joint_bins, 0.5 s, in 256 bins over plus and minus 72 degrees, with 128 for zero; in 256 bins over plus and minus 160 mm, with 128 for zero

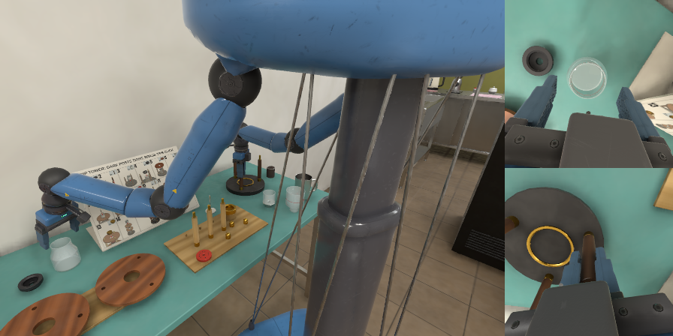R joints -23 42 51 0 -92 156, 621 11 110, 0 0 -100, -73 69 0, 20. L joints 62 25 80 6 -85 -17, 367 713 125, 25 24 -94, 70 -71 0, 82. Torso joints 662. Base. Camera -473 399 662, 84 -35 -41, -37 -93 1

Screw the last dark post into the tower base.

128 127 130 128 128 133 85 128 128 128 128 128 128 224 128 128 128 128
